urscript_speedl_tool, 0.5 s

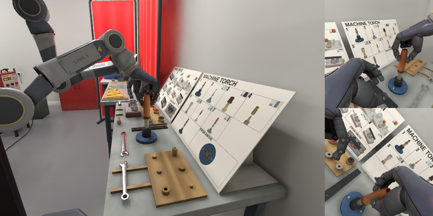R -57 168 574, 5 100 -1, 86 -4 51, 15, tips 17 31 123, 24 59 125, 5 64 125, -10 43 56, -22 42 51. L -121 177 707, 3 74 -67, -96 20 18, 25, tips 15 -27 124, 23 -67 126, 6 -67 126, -10 -40 66, -21 -40 59. Base. Camera 328, 1 32 95, 100 -4 0

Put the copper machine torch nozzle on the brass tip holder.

speedl(in_tool([0.000, -0.001, 0.003, 0.00, 0.00, 0.00]), a=5) # right
rq_move(254) # right
set_thumb([-0.002, -0.002, 0.003]) # right
set_index([0.000, 0.000, 0.000]) # right
set_middle([-0.001, -0.005, -0.003]) # right
set_ring([0.000, 0.000, 0.000]) # right
set_little([0.000, 0.000, 0.000]) # right
speedl(in_tool([-0.001, 0.000, 0.000, 0.00, 0.00, 0.00]), a=5) # left
rq_move(188) # left
set_thumb([0.000, 0.000, 0.000]) # left
set_index([0.000, 0.000, 0.000]) # left
set_middle([0.000, 0.000, 0.000]) # left
set_ring([0.000, 0.000, 0.000]) # left
set_little([0.000, 0.000, 0.000]) # left
set_base([0.000, 0.000, 0.000])
